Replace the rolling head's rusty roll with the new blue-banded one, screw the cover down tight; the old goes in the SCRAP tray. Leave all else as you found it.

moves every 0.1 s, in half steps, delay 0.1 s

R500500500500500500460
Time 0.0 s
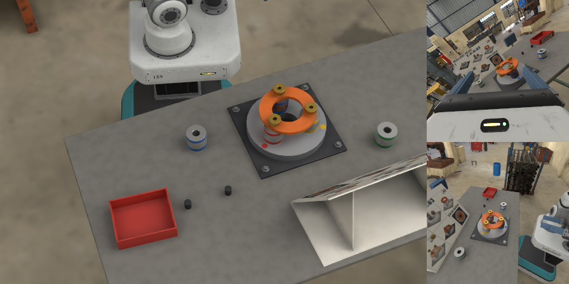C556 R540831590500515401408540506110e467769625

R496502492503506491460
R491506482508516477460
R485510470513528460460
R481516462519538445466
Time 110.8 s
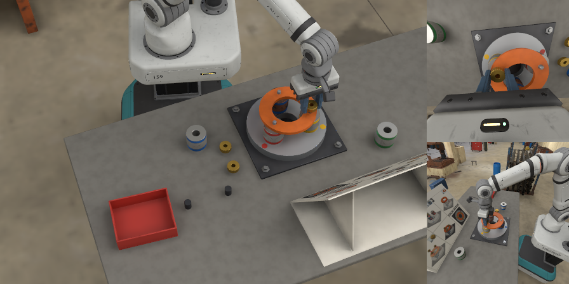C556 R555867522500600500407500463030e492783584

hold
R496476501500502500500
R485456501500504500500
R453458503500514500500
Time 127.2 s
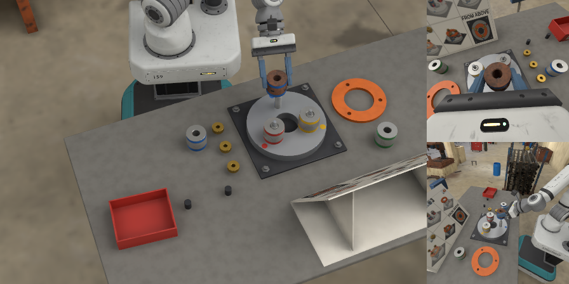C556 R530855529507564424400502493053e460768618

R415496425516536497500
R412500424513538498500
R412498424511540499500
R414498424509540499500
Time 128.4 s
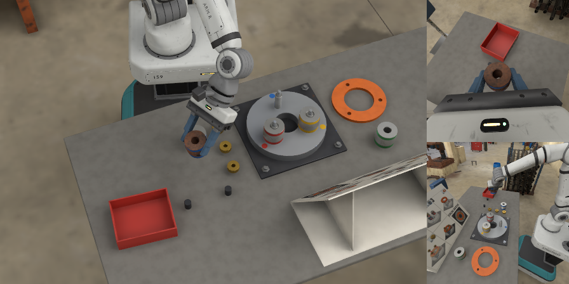C556 R473855477450575457432497574053e470777583

R414494424492538512500
R414496424491538514500
R417500428489536515500
R422512431489534515500
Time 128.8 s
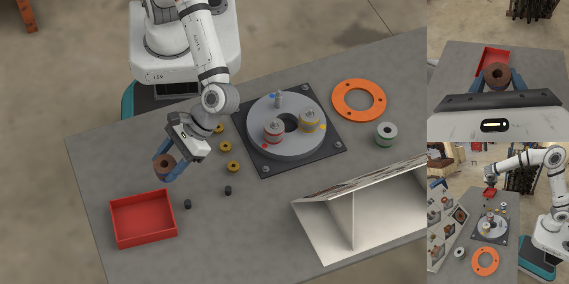C556 R457854463435569468453497588053e470787564

R434534444489528513500
R455560459492518512500
R476568477493510508500
R492562491
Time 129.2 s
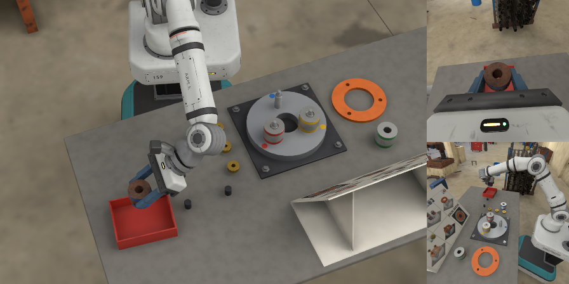C556 R445864452425561476469499595053e470799550

R500540500
R501516503
R501498503
hold
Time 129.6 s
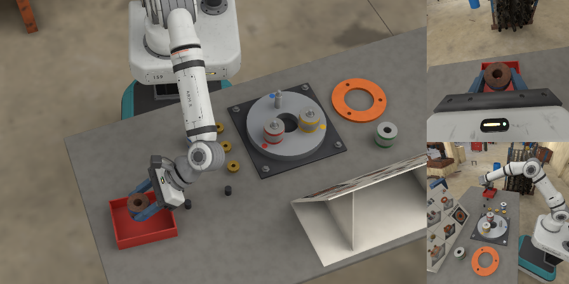C556 R444872451424561476470500595053e470801549

hold
hold
R503518505
R505540510
R504554508
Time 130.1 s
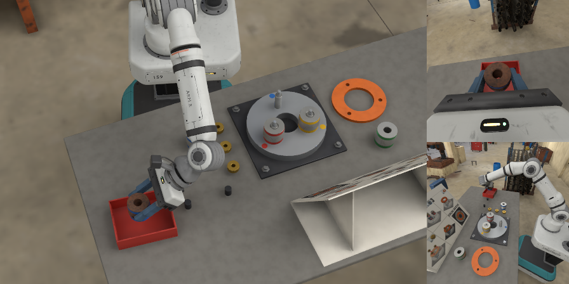C556 R445877452424560476470500595053e471802548

R503550505
R501540503
R501528503
hold
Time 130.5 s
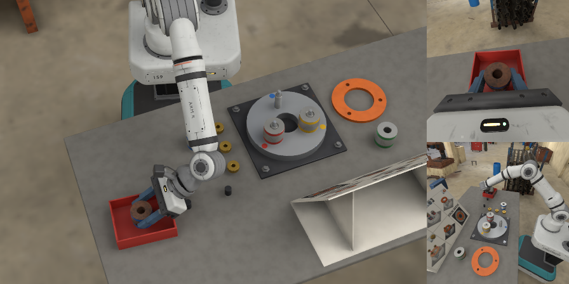C556 R445886452424560476470500595053e472805545

R501502503
hold
hold
R499504502500500500517
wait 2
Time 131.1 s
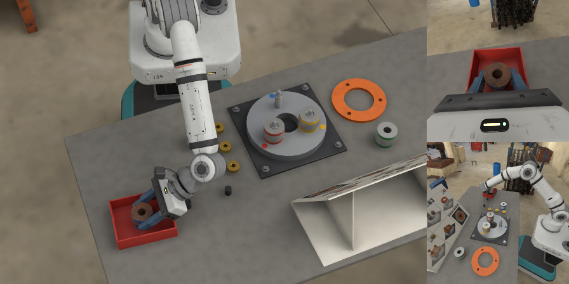C556 R445886452424560476470500595058e472805545

hold
hold
R500500500
R500488500
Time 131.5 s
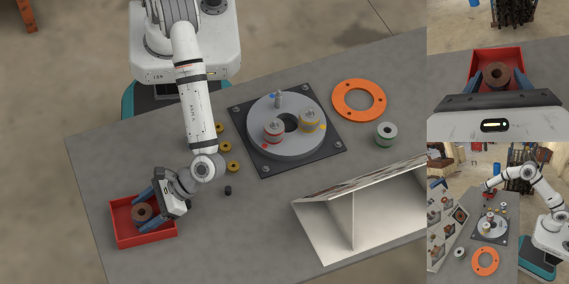C556 R445887452424560476470500595070e472805545

R500464500
R504442508501498498500
R512430521501494496500
R525442544504484495500
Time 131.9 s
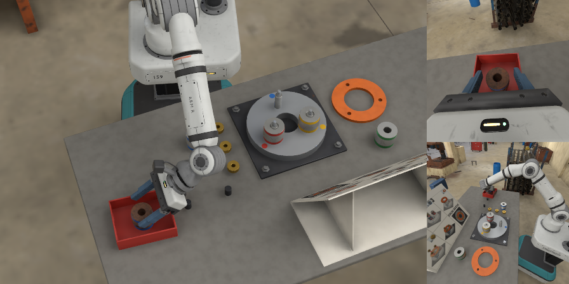C556 R446876454425561475468500595070e471799550

R541470571504474493500
R553492587504466493500
R555500594504464493500
R555500594502464494500
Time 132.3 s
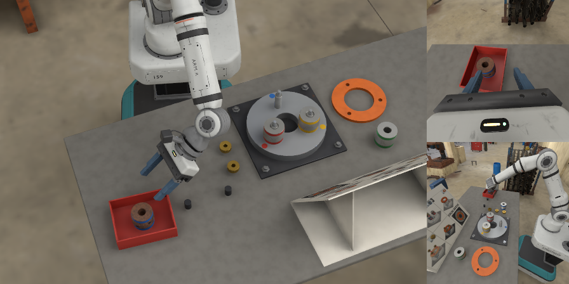C556 R455873472436565460447499585070e471784569

R555500594501464496500
R557500595501464496500
R557500595501464498500
R555500594497464501500
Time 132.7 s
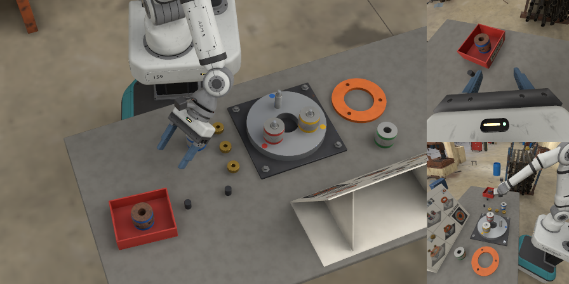C556 R468873495452566442424501565070e468774590

R555500593495464503500
R553498592495466503500
R554498590494468504500
R543508574494474504500
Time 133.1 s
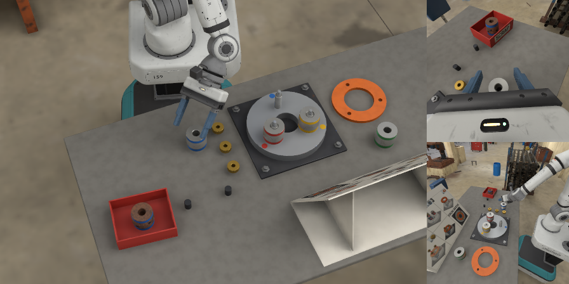C556 R478872513464562430411501546070e464770608

R527524545497484503500
R513528519499492502500
R505516504
R502504501
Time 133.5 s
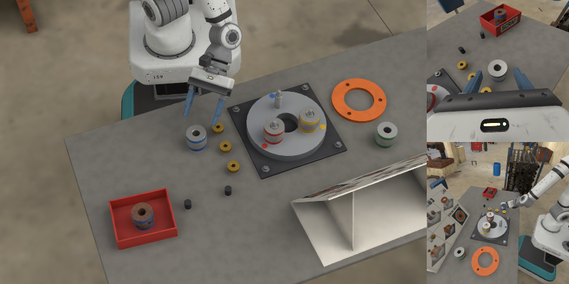C556 R482877519469560426408500539070e464769609

hold
hold
hold
R493512489
R489528477
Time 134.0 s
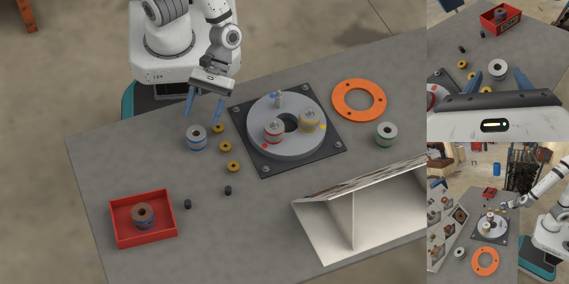C556 R481878518469560426408500539070e465770607

R489536471
R489536471
R488534473
R489530475
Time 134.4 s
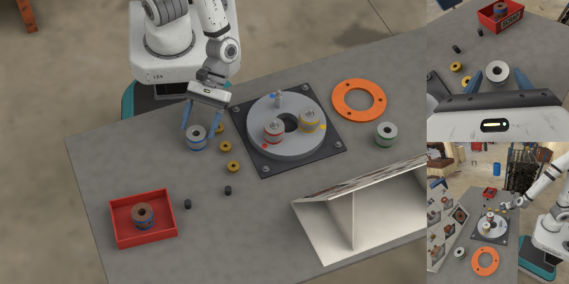C556 R479885512469560427408500539070e470772597

R494518485
hold
hold
hold
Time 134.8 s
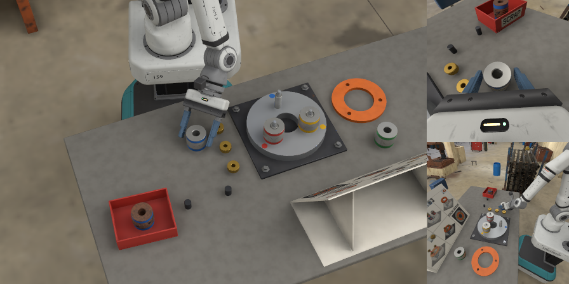C556 R478888510469560426408500539070e471773594

hold
R500500500500500500460
R500500500500500500460
R500498500500500500460
R500498500500500500460
R500500500500500500460
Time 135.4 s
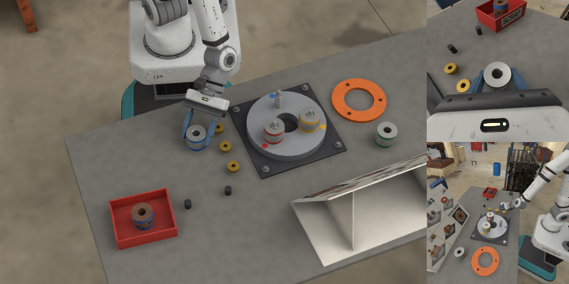C556 R478888510469560426408500539053e471773594

R500500500500500500490
R500488500500500500490
R500466500498500499490
R500436500498498499500
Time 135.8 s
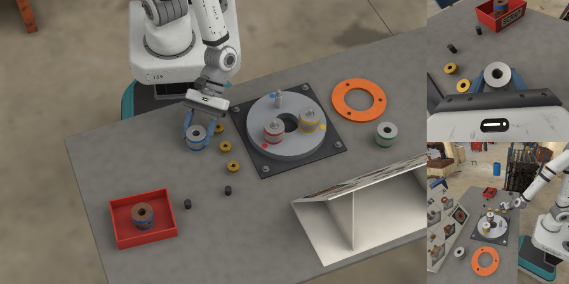C556 R478886510469561427408499539053e470772597

R502414501
R506402502500494500500
R511398504500492500500
R530404512501488498500
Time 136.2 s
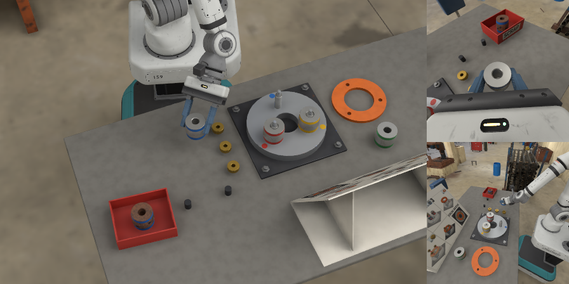C556 R479866510472561426406500535053e460769613

R558420522501482498500
R582444532502476501500
R597470539502474501500
R606488542501472498500
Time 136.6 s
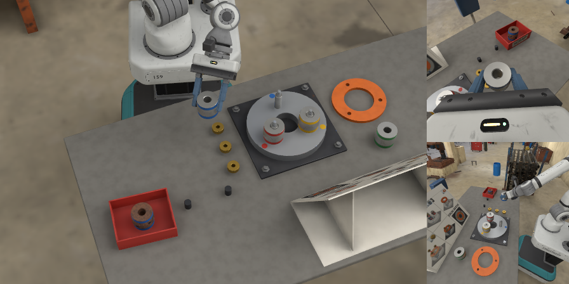C556 R492854516482563424403499522053e454768622

R608498543501472498500
R608498543498472499500
R608500543497472501500
R607500545496474501500
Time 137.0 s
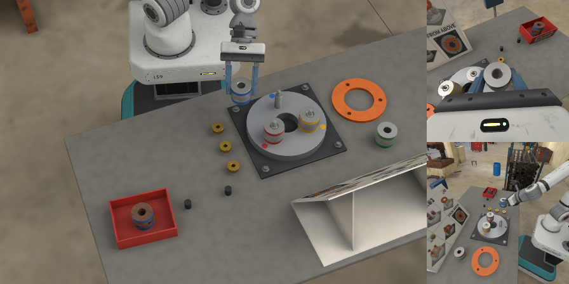C556 R515854525498562422400500502053e456768621

R604504543496474499500
R583514534496478499500
R550528521498486499500
R522530510
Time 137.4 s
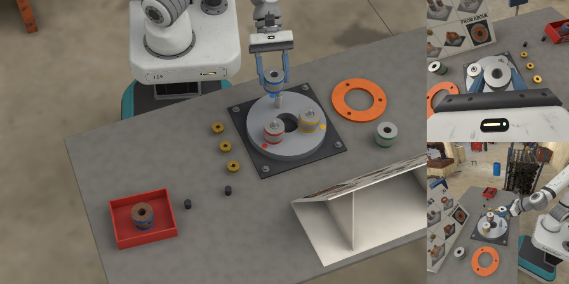C556 R534856533511561421401500486053e462769617

R507516504
hold
R497498501
R498498499498500499500
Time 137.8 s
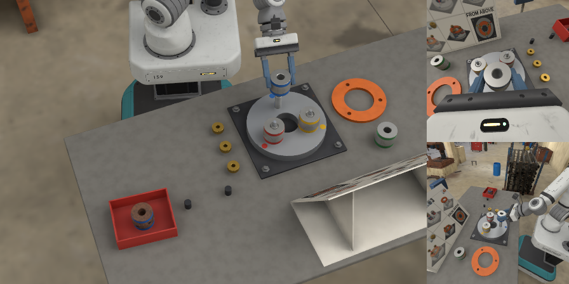C556 R536860534512561422401500485053e463769616

hold
R499496502
R499504504
R499520504
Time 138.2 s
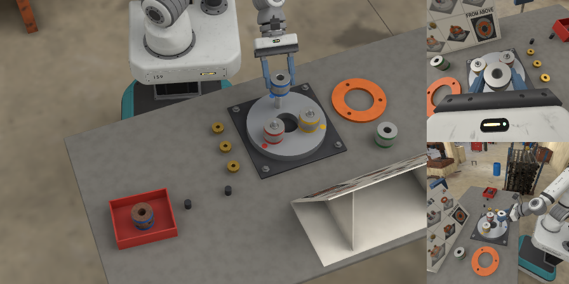C556 R535860534512560421401500485053e464769616

R499532502
R499532502
R499528502
R499528504
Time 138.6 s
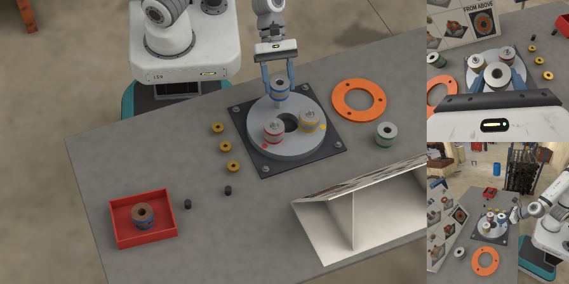C556 R535867534513560421401500484053e469769614

R499536502
R499544502
R499542502
R499534504
